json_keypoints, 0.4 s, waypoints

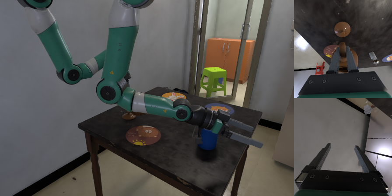R 97 -557 887, 25 -92 -31, 97 26 0, 80. L 253 -13 857, -12 -38 -92, 95 -30 0, 17. Base. Camera -527 -472 1245, 84 39 -39, 42 -91 0
{"right": {"points": [67.6, -447.2, 924.2, 49.1, -570.4, 887.1, 145.4, -544.5, 887.3]}, "left": {"points": [267.2, 32.0, 967.3, 270.9, -18.7, 857.1, 235.6, -7.5, 857.0]}, "base": [0.0, 0.0, 0.000]}

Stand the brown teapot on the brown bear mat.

{"right": {"points": [68.0, -447.2, 924.2, 49.5, -570.4, 887.2, 145.9, -544.5, 887.3]}, "left": {"points": [220.6, -10.2, 947.2, 211.6, -59.7, 837.8, 192.9, -52.1, 837.7]}, "base": [-0.1, 0.2, 0.000]}
